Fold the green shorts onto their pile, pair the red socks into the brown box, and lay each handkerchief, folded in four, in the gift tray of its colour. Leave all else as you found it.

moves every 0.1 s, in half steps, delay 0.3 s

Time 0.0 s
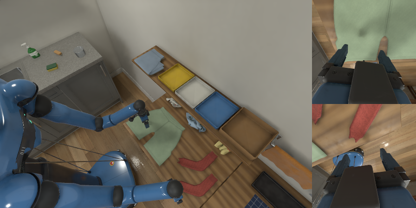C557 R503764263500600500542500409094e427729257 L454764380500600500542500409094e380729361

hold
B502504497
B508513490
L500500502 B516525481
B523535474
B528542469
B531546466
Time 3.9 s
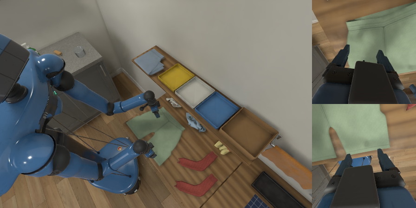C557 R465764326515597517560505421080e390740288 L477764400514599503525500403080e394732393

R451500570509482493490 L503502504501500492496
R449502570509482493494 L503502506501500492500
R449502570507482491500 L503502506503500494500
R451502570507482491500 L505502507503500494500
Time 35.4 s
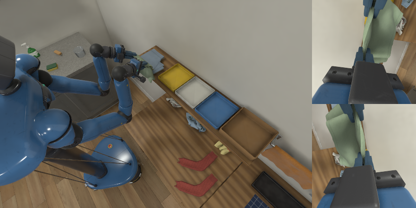C557 R468662427544548576539414532010e429711365 L452662446583548528461587469010e383711421

hold
hold
R499494506 L499494506
R500488512 L500488514
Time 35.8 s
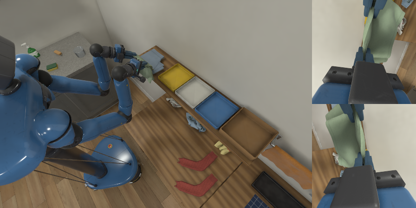C557 R467662427544548576539414532010e429711365 L452662446583548528461587469010e383711421

R503480523 L505480523
R506476531 L508474531
R509474538 L509472538
R511476542 L511474542498500500500
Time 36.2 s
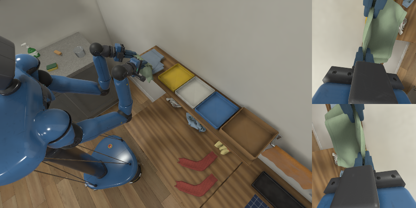C557 R468661428544548576539414532010e429709366 L452661448583548528461587469011e383710422

R514480544 L514478544
R516486544502500498500 L518484547500500498500
R518490545 L520490545
R521490543 L522494545
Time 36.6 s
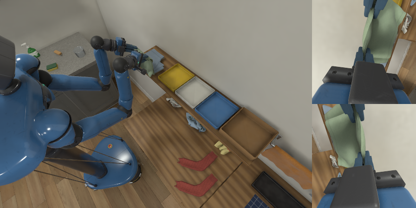C557 R470656436544548576539414532010e430703371 L454655456583548528460586469011e386704429

R523492543 L522494547
R525494544 L522494545
R527494544 L523494543
R527494544 L525494542
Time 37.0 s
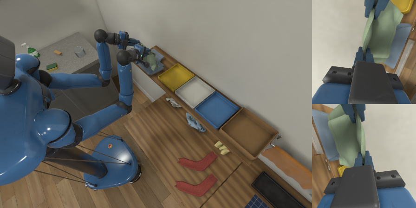C557 R474653446544548576539413532010e431699375 L459653466583548528461586469011e386700435

R527494542 L527498540
R529496540 L529498540
R531498538 L529496538
R534496537 L532496536
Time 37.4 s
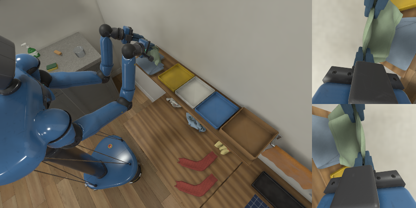C557 R480652456544548576539414532010e432693378 L464652476583548528461586469011e386696439

R536498535 L536498535
R538500533 L536500535
R538502531 L536500535
R538502531 L536502533
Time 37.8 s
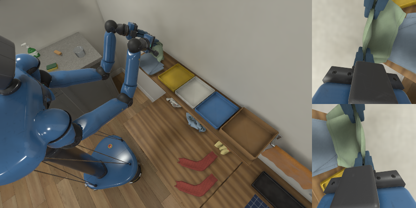C557 R487652465544548576539414532010e435687380 L471652485583548528461586469011e387691442

R538504533 L536506533
R536508531 L534508531
R525520521 L525518521
R513532510 L513530510
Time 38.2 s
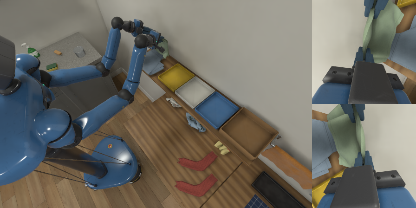C557 R495653473544548576539413532010e438681381 L479653493583548528461586469010e389685445

R498540498 L498540498
R485542488 L485542488
R476542481502500498500 L476540481502500498500
R473536478503500496500 L473536478503500496500
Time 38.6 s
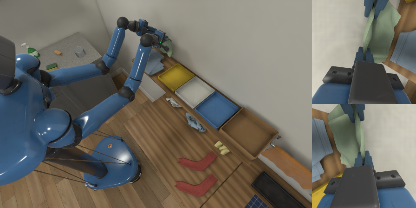C557 R501657478544548576539413532010e439678382 L485657498583548528461586469010e389683446

R469532476503500496500 L471532474503500496500
R467530474503500496500 L469530474503500496500
R465528471503500496500 L467528472
R465526471 L465526471502500498500
